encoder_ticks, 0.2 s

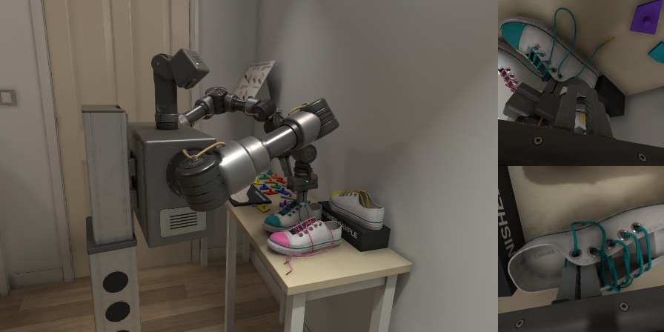R joints 112 -6 -116 79 -70 26 83, 540 -10 71, 0 -7 -100, -100 -2 1, 2. L joints 117 32 -111 101 -47 27 -74, 554 111 170, 5 -50 -86, 91 38 -17, 12. Torso joints 609. Base. Camera -154 -898 507, 45 86 -25, 89 -46 4
3317,1982,731,2949,1247,2344,2989,2,3380,2412,786,3194,1508,2358,1201,12,609,0,0,2048

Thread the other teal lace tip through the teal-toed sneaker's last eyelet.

3329,1890,644,2867,1221,2398,2940,0,3419,2383,782,3199,1405,2371,1471,12,609,0,0,2048
